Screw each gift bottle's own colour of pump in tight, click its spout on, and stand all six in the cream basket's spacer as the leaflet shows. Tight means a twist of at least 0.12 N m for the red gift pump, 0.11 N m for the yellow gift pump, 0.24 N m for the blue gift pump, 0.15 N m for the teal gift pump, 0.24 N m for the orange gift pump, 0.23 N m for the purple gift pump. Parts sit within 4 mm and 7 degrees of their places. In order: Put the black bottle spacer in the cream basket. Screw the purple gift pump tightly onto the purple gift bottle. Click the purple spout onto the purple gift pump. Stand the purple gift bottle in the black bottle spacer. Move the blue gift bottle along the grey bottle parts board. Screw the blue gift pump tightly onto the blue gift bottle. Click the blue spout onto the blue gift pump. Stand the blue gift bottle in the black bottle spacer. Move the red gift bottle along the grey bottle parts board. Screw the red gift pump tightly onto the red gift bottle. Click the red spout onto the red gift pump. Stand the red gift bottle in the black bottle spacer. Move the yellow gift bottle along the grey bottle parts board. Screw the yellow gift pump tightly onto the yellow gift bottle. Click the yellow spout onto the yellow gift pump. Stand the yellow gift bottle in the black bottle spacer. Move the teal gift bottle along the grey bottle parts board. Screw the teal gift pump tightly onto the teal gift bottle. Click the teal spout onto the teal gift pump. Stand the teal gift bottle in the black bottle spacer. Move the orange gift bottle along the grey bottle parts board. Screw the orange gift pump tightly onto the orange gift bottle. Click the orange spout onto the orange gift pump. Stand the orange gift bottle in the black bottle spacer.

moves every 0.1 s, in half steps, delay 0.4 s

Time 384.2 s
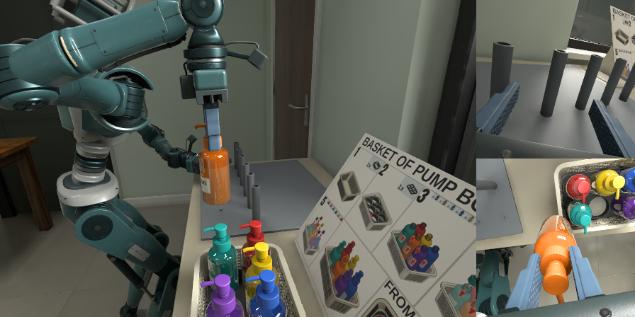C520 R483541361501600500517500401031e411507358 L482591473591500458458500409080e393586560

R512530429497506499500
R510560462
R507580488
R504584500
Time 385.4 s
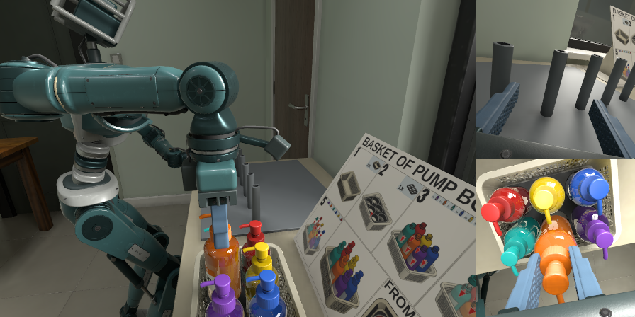C520 R486569334501600499509499400031e415513357 L482591473591500458458500409080e393586560

hold
hold
R499500503
R497502504
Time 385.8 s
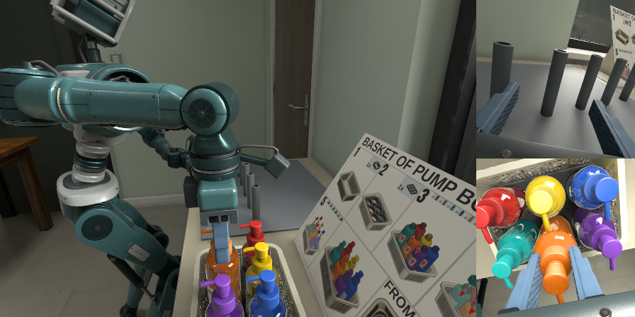C520 R486574334501600499509499400031e415515356 L482591473591500458458500409080e393586560

R497506504
R499508503
R500512500
R502516499
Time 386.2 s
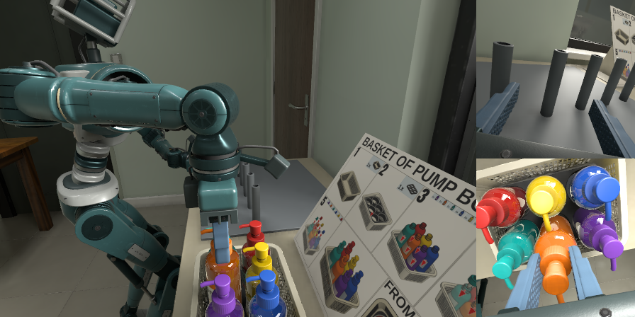C520 R486574334501600499509499400031e415515356 L482591473591500458458500409080e393586560

R500518500
R498518501
R498518501
R500518500
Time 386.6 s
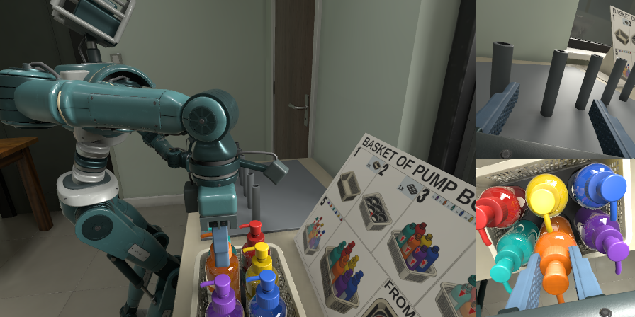C520 R486576334501600499508499400031e415515356 L482591473591500458458500409080e393586560

R500516500
R500512500
R500508500
R501504502
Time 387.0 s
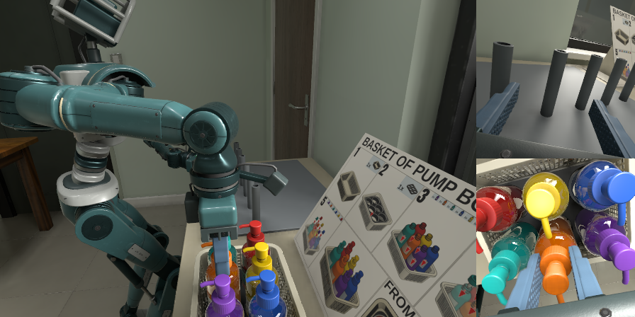C520 R486581334501600499508499400031e415516356 L482591473591500458458500409080e393586560

hold
hold
hold
R500500500e502508499
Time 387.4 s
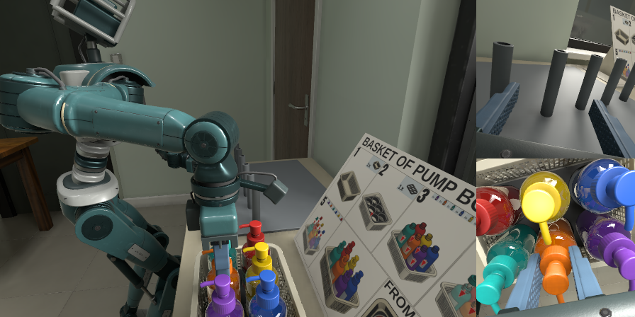C520 R486583334501600499509499400031e415517356 L482591473591500458458500409080e393586560

R500502500500500500514
R500502500500500500511
hold
hold
hold
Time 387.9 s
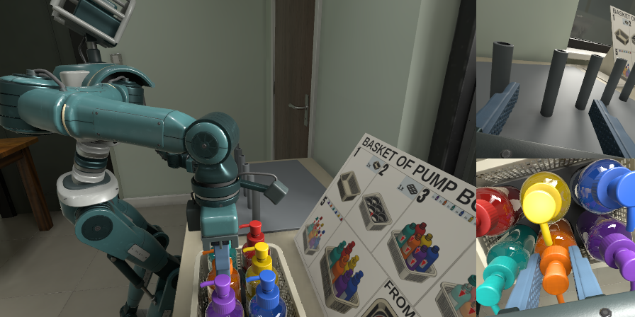C520 R486584334501600499508499400031e415517356 L482591473591500458458500409080e393586560

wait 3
R500488500
R499474498
R499458498
R499446498
R500438500
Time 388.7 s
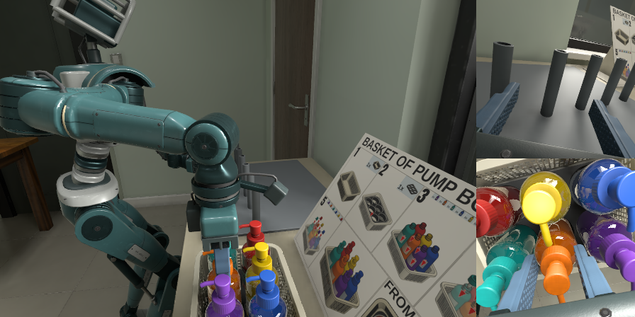C520 R486584334501600499508499400042e415518356 L482591473591500458458500409080e394586560

R500434500e501486502
R499436498
R499442498
R500450500
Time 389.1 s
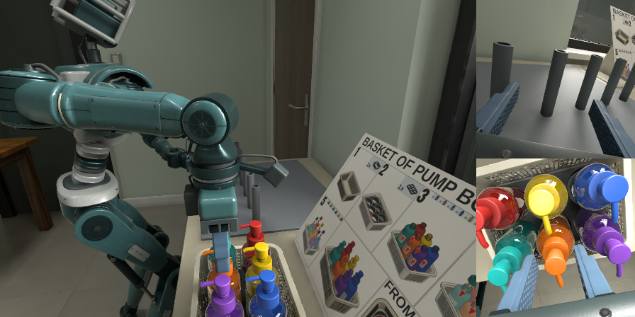C520 R486575334501600499509499400042e415515356 L482591473591500458458500409080e393586560

R501458502
R500470500
R500478500
hold
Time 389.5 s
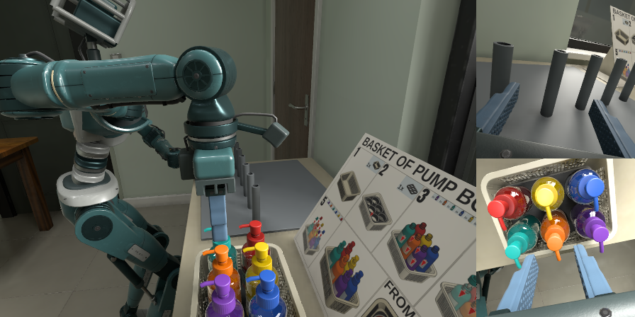C520 R486563334501600499509499400042e415511357 L482591473591500458458500409080e393586560

R500498500
hold
hold
R495498513500500500540 L493498504500500500530
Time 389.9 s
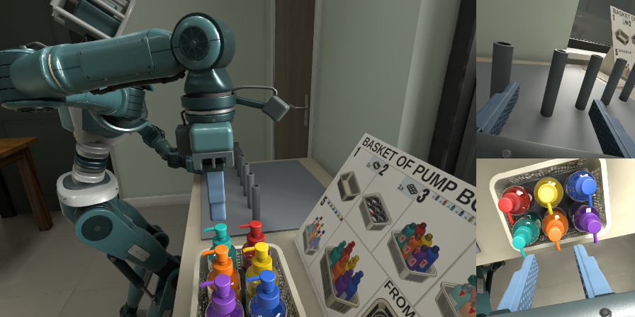C520 R486555334501600499508499400042e415509358 L482591473591500458458500409080e393586560

R491494531500500500540 L486496507
R485492547500500500540e476500501 L477496511
R483490560500500500540 L471496514
R482490567500500500540 L467494514
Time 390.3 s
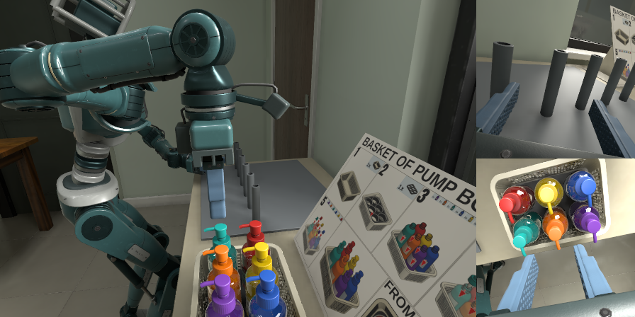C520 R486554334501600499508499400042e415508358 L481591473591500458458500409080e393586560

R480488572501502502537 L463494516e482498527
R481488574 L463492516
R481490574502500499500 L464492518
R481490574 L463490516
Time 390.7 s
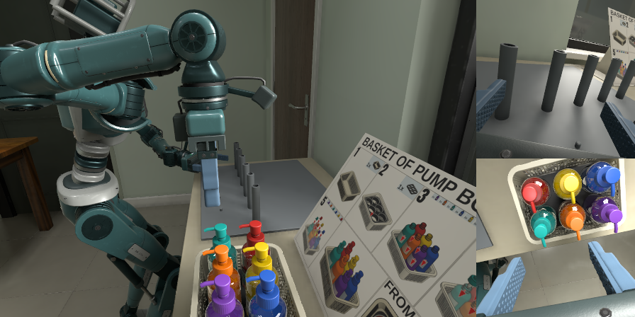C520 R483553343501600499509499400073e410508358 L477590475591500458458500409108e390586563

R481488574 L463490516
R482488576e494498501 L466490517
R481488574 L466492517
R482488571 L468492516
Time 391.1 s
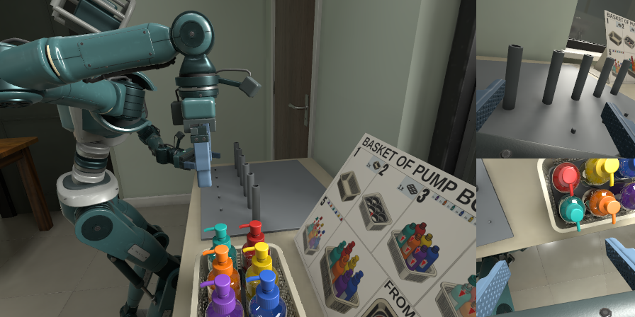C520 R479550361501600499508499400110e405507359 L468588479591501458458500409110e386585569

R481490565501500502500 L469494515
R484490554 L475494512
R488492544 L479494508
R491494531 L486496507
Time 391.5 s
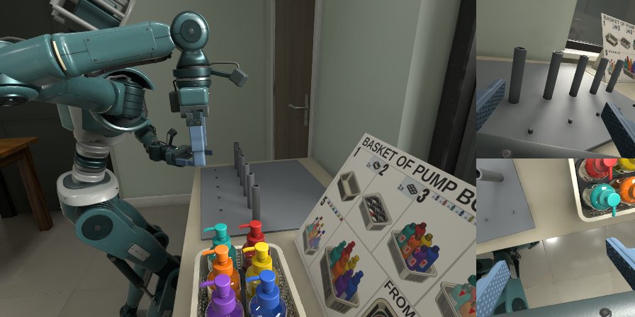C520 R475548377501600499508499400110e403506360 L461586483591501458458500409110e380584573

R492496524 L489498505
L493500504
hold
hold
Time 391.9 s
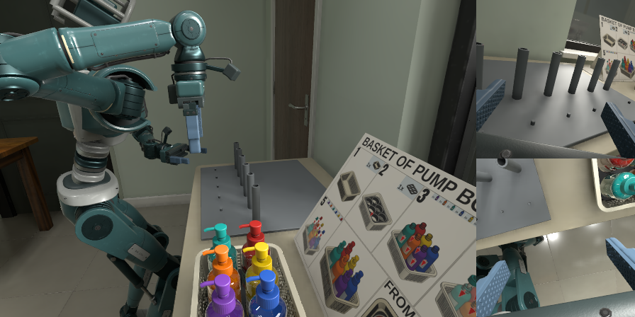C520 R472546387501600499508499400110e403503360 L456585485591500458458500409110e375583576

hold
hold
hold
hold
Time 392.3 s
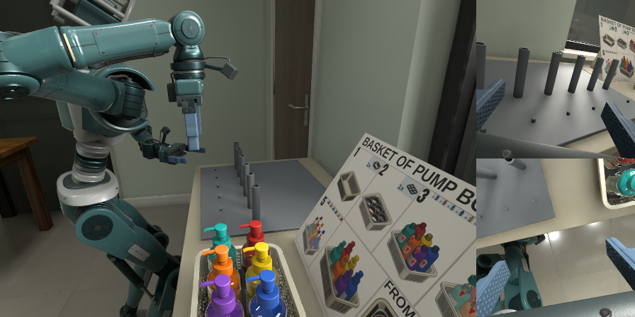C520 R471545390501600499508499400110e404503361 L454585486591500458458500409110e374583577

hold
hold
hold
hold
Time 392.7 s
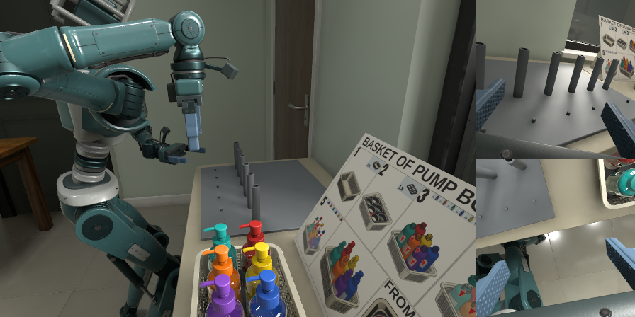C520 R471545390501600499508499400110e404503361 L454585486591500458458500409110e374583577

hold
hold
hold
hold
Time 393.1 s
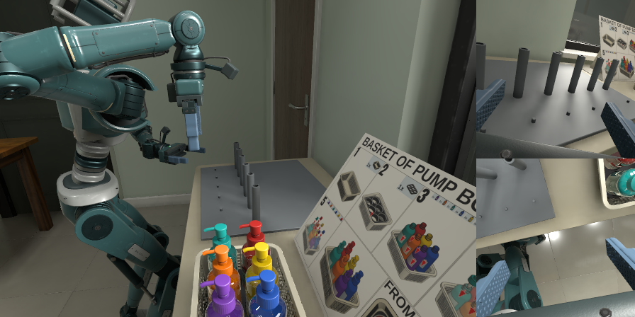C520 R471545390501600499508499400110e404503361 L454585486591500458458500409110e374583577

done
